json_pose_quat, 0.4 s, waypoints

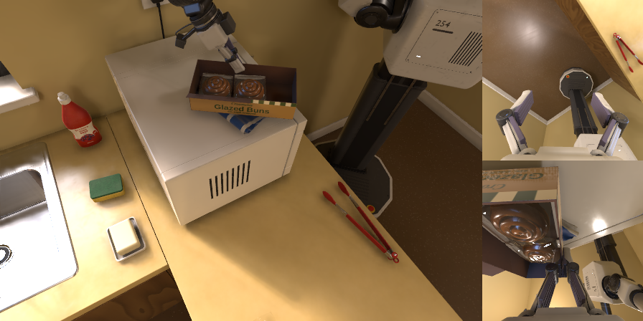R 441 -571 351, -9 52 -85, -99 -17 0, 0. L 564 247 400, 0 0 -100, 0 -100 0, 96. Camera 1034 -418 844, -54 -12 -84, -27 96 4
{"right": {"position": [0.441, -0.571, 0.351], "rotation": [0.176, -0.735, 0.619, 0.212], "gripper": 0.000}, "left": {"position": [0.564, 0.247, 0.400], "rotation": [0.001, -1.000, 0.000, 0.001], "gripper": 0.096}}

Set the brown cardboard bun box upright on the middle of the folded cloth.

{"right": {"position": [0.445, -0.570, 0.350], "rotation": [0.177, -0.735, 0.619, 0.211]}, "left": {"position": [0.563, 0.247, 0.400]}}
